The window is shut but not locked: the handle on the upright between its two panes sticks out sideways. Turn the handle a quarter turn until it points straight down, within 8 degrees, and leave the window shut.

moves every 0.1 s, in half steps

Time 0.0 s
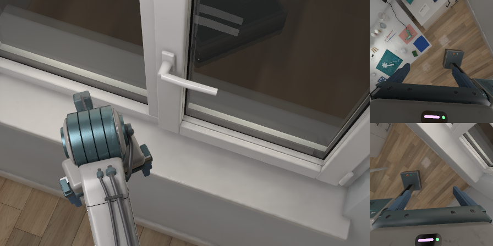C566 R473708313500600500590500544110e491685230 L204708190500600500590500544110e268687136

R502498496500500500465 L502498496
R504502502502500496500
R510508510507498489500
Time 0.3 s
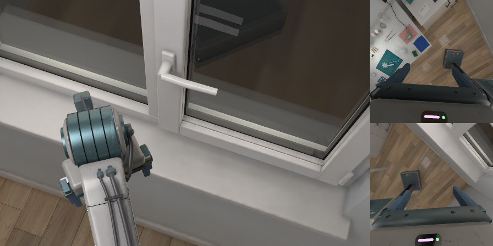C566 R473708313500600500590500544110e491685230 L204708190500600500590500544110e268687135

R517516522514496482500 L502498499
R523526533519494472500
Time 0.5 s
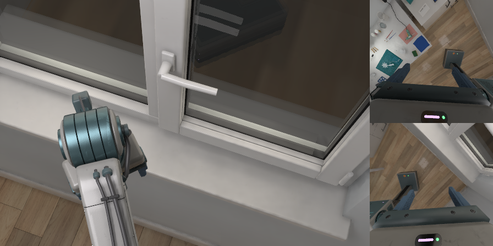C566 R474709315505600503589494545078e491684230 L204708190500600500590500544110e268687135

R527532542524494466500
R530534545526494462500
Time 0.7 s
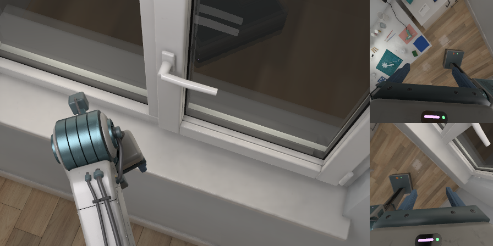C566 R476712318514599510587483546075e491685230 L204708190500600500590500544110e268687136

R531532547528494461500
R530532545526494462500
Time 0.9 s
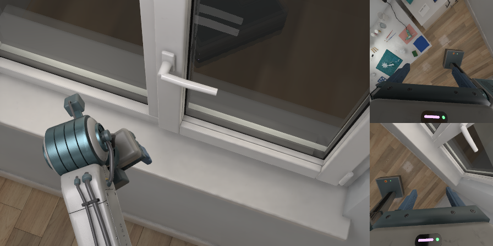C566 R478715323525595518584469545075e492685229 L204708190500600500590500544110e268687136

R530530545526492462500
R530530545526492462500
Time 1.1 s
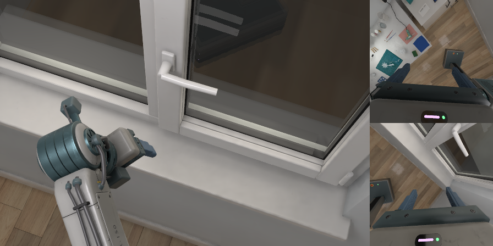C566 R481718327535590525579457544075e493686229 L204708190500600500590500544110e268687136

R528530546528492461500
R528530546528494461500
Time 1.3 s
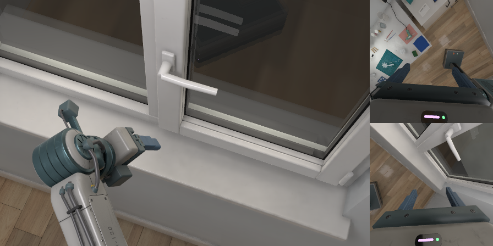C566 R483720330542585531574448543075e494687230 L204708190500600500590500544110e268687136

R527530545526494462500
R527528545526494462500
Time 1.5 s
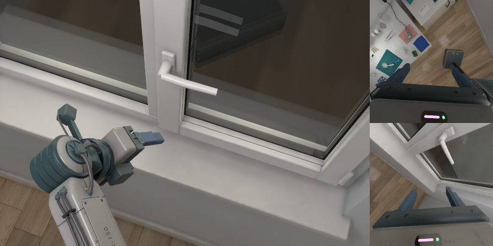C566 R486723335553575540565434538075e496688231 L204708190500600500590500544110e268687136

R526526546526492462500
R524526544526492462500
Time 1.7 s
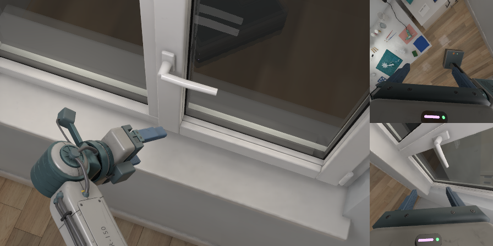C566 R488726339560565546556424534075e498691233 L204708190500600500590500544110e268687136

R524526544526492462500
R525526542526492462500
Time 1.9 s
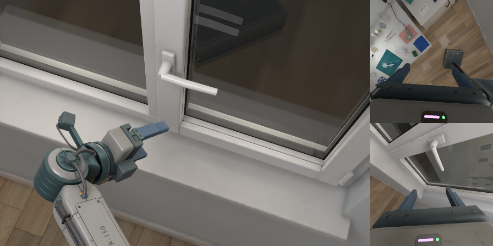C566 R490728343565554553546416529075e500694236 L204708190500600500590500544110e268687136

R525526542526492462500
R523526543526494462500
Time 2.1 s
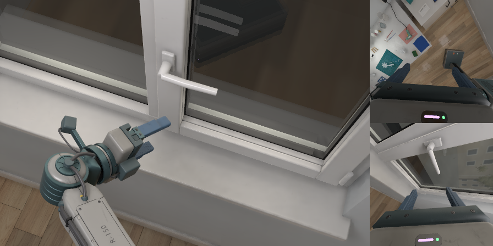C566 R491730346569546557538411525075e503698239 L204708190500600500590500544110e268687136

R527524548528494461500
R535524554528494461500
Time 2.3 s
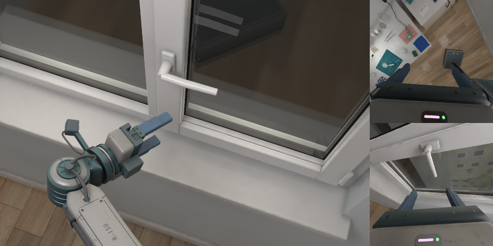C566 R494733351573530562525405517075e505702243 L204708190500600500590500544110e268687136

R544522560525494463500
R553520565521494468500
